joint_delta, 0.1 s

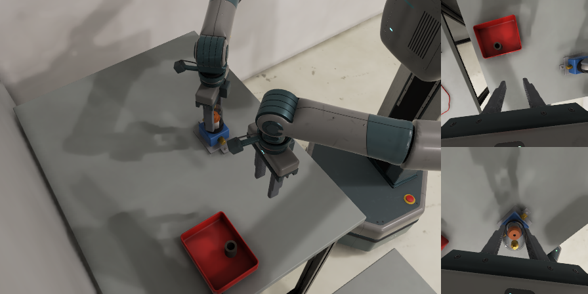R joints 91 17 -90 73 -89 91 -79, 712 -79 86, -1 0 -100, -71 -70 1, 53. L joints 107 30 -103 76 -75 89 46, 711 213 179, -1 0 -100, 3 -100 0, 48. Torso joints 676. Camera 1019 608 1041, -24 -51 -82, -90 44 0

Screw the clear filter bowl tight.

R514499483497519490873490 L504499501497502504498500 T495
